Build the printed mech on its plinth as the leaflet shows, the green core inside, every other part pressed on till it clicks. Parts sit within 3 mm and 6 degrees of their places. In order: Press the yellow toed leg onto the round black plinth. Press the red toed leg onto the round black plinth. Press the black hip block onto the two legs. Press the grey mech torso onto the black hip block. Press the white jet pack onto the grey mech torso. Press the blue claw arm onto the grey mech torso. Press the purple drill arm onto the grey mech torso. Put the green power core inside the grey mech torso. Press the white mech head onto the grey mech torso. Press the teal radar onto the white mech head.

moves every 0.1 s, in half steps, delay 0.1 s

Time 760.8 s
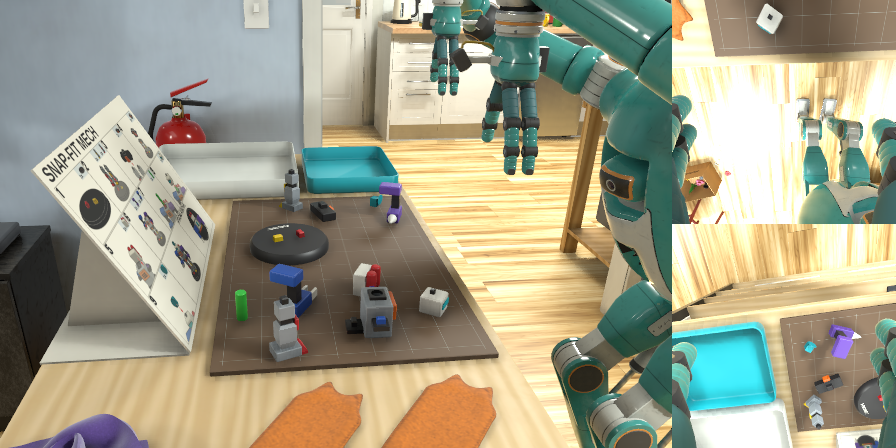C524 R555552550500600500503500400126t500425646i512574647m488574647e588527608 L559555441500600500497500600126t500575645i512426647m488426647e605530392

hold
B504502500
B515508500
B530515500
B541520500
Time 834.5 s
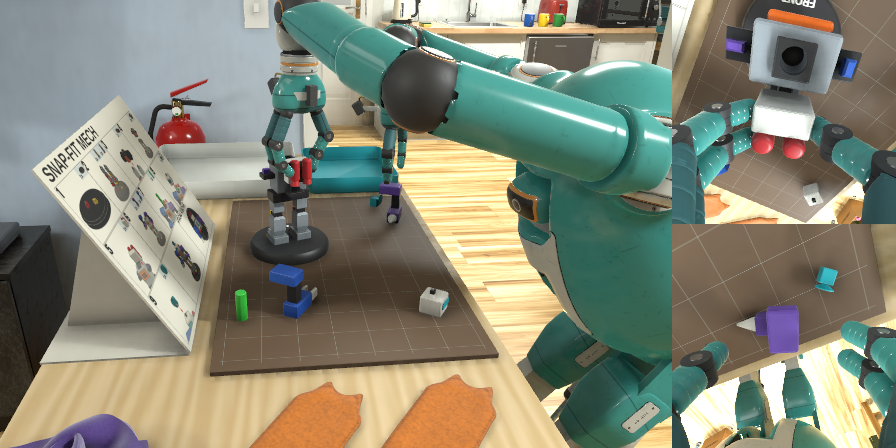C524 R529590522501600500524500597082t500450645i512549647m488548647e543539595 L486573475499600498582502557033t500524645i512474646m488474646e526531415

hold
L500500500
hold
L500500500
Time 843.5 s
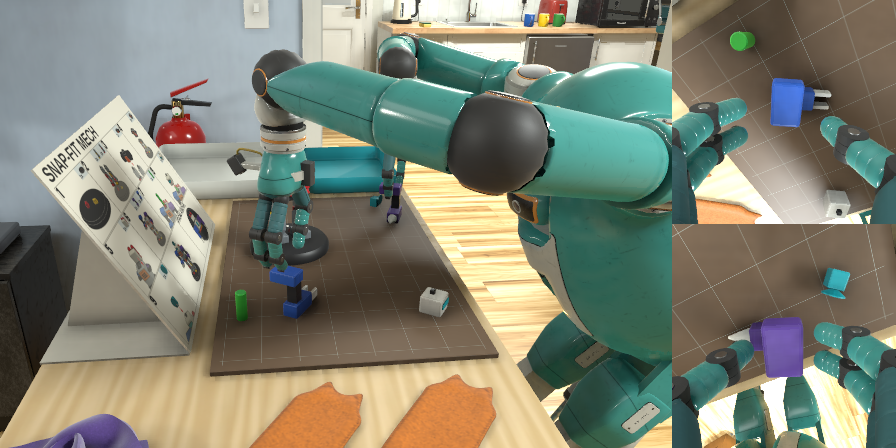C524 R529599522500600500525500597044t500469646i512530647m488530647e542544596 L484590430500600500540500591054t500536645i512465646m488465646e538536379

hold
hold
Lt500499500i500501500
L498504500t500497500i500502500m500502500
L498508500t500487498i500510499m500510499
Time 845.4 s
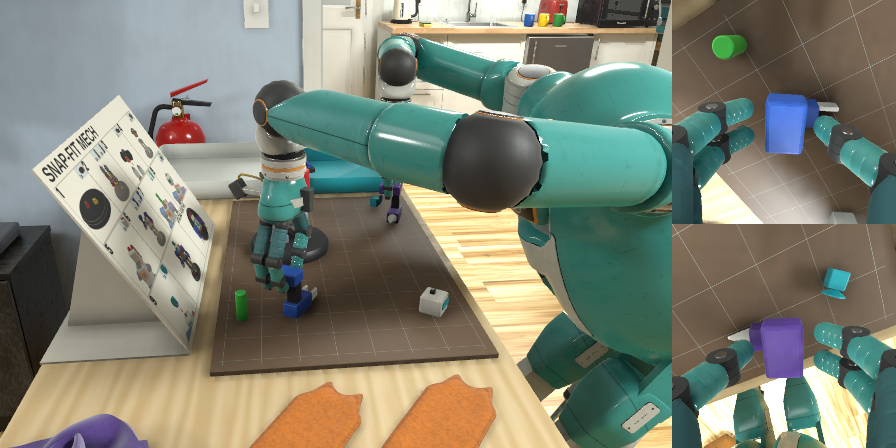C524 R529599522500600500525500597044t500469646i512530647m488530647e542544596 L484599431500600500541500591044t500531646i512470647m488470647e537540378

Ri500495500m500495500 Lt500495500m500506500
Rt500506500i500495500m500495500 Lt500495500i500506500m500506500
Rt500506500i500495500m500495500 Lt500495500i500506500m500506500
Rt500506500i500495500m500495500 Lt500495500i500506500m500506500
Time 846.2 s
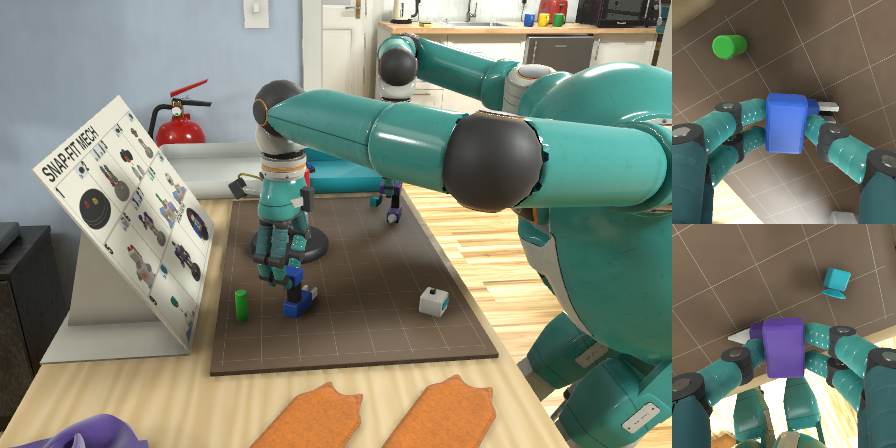C524 R529599522500600500525500597025t500479646i512521647m488521647e542544596 L484599431500600500541500591025t500522646i512481647m488480647e537540378

Rt500532483i500476490m500476490 Lt500469484i500523490m500524489
Rt500530484i500476490 Li500524489m500524489
Ri500475490m500476490 Li500524490
hold
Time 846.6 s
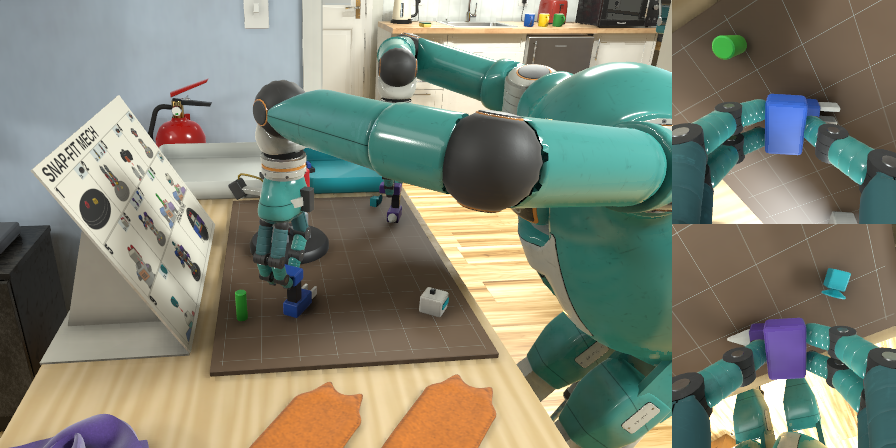C524 R529599522500600500525500597022t500482645i512520646m488520646e542544596 L484599431500600500541500591021t500520645i512482646m488482646e537540378

hold
L500492500
L502484500
L500480500
L498478500
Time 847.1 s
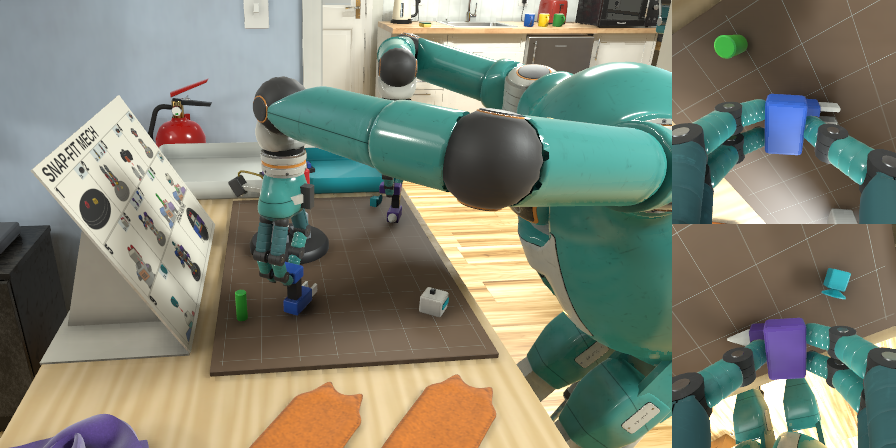C524 R529599522500600500525500597021t500482645i512520646m488520646e542544596 L484597431500600500541500591021t500520645i512482646m488482646e537540378

L500474500500498500500
L502472502500492500500
L505470505500486498500
L506472509500484498500
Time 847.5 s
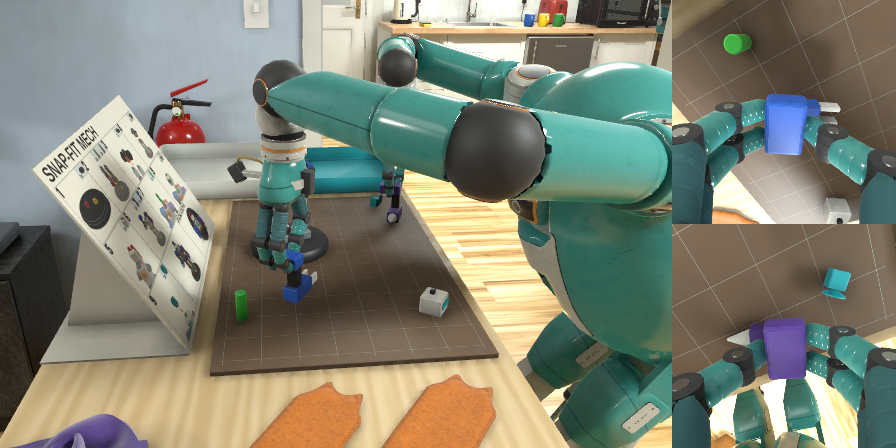C524 R529599522500600500525500597021t500482645i512520646m488520646e542544596 L484592431500600500539500592021t500520645i512482646m488482646e537537379

L509478517500482500500
L514480524500480500500
L519482529500480500500
L520484535500480500500
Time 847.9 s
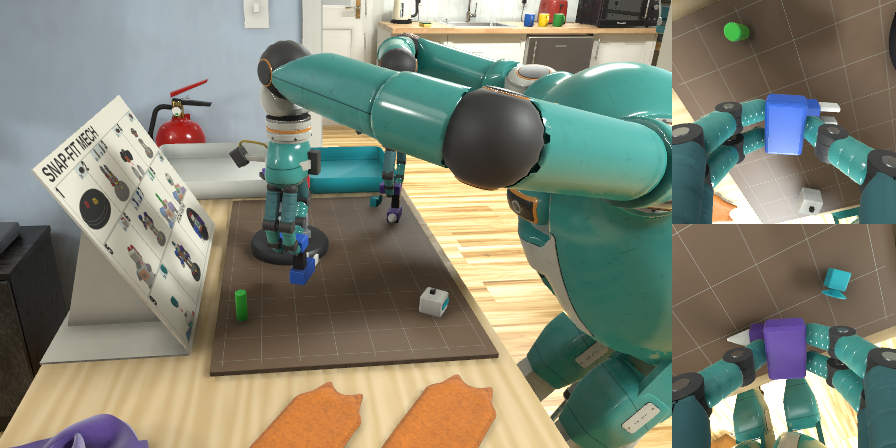C524 R529599522500600500525500597021t500482645i512520646m488520646e542544596 L486587435500600500526500597021t500520645i512482646m488482646e537535380

L521486541500478498500e494478521
L522484543500476498500e494480521
R500500500 L524484543498476500500
L525484540498476500500
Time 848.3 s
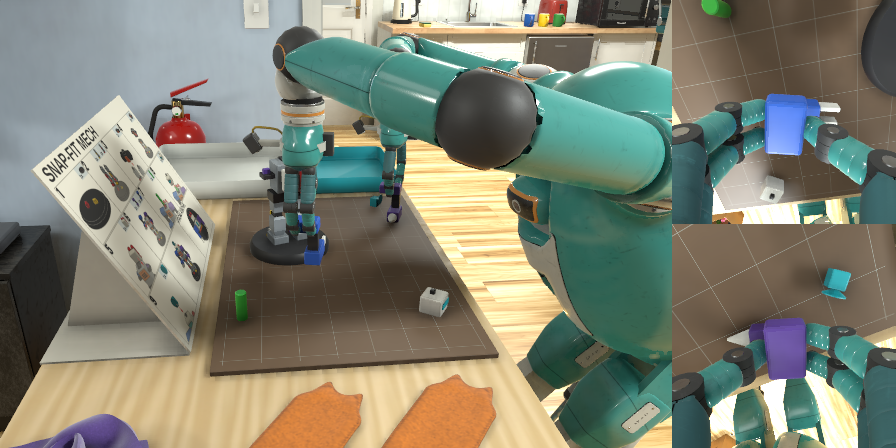C524 R529599522500600500525500597021t500482645i512520646m488520646e542544596 L491583443501600500510500600021t500520645i512482646m488482646e536531384

L526480544500476500500
L526480546500478500500
L526484546500478498500
L526484544500476500500
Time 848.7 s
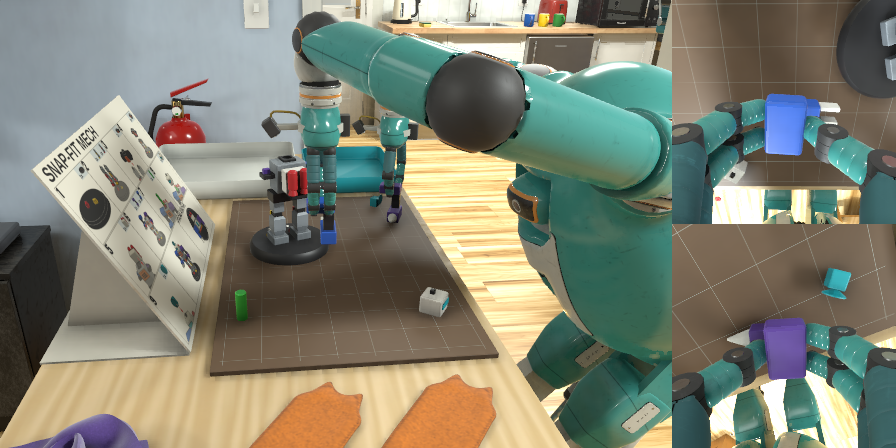C524 R529599522500600500525500597021t500482645i512520646m488520646e542544596 L497579452501600499492501600021t500520645i512482646m488482646e534528389

L526484544500476500500
L526482546500478500500
L526482544500480500500
L524482545500480500500
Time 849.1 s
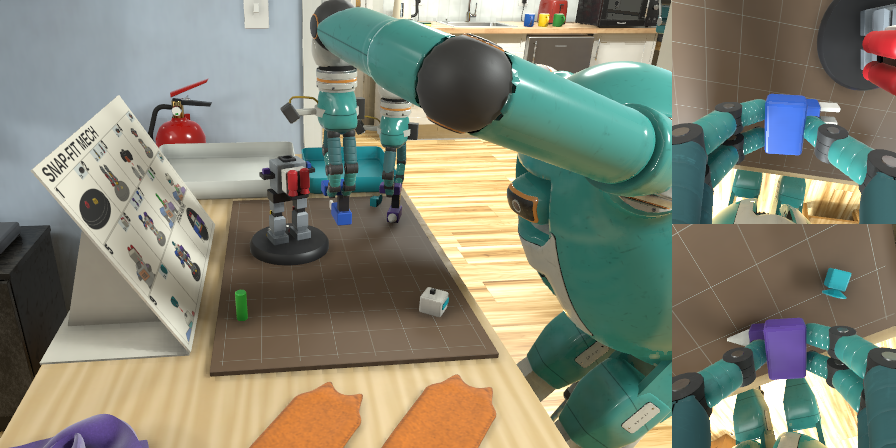C524 R529599522500600500525500597021t500482645i512520646m488520646e542544596 L502576462501600499475501597021t500520645i512482646m488482646e533525395

L520484543500480498500
L514486544500480498500e497480539
L503488542500482500500
L491492540500486500500
